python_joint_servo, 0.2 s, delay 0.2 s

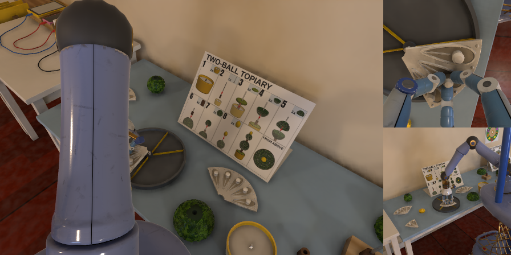R joints -54 46 14 101 -19 37 -88, 267 417 80, 0 -5 -100, -97 23 -1, 9, tips 0 -11 147, 12 7 147, -10 6 146. Torso joints 530. Base. Camera 116 -92 743, 44 52 -74, 79 -61 4
arm.servo_j([-0.940, 0.808, 0.241, 1.761, -0.327, 0.654, -1.532])
arm.gripper.move(0.009)
arm.move_thumb(0.000, -0.011, 0.147)
arm.move_index(0.012, 0.007, 0.147)
arm.move_middle(-0.010, 0.006, 0.146)
torso.move(0.530)
base.move(0.000, 0.000, 0.000)

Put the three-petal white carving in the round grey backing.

arm.servo_j([-0.950, 0.834, 0.244, 1.746, -0.341, 0.647, -1.542])
arm.gripper.move(0.000)
arm.move_thumb(0.000, -0.004, 0.143)
arm.move_index(0.004, 0.002, 0.142)
arm.move_middle(-0.003, 0.002, 0.142)
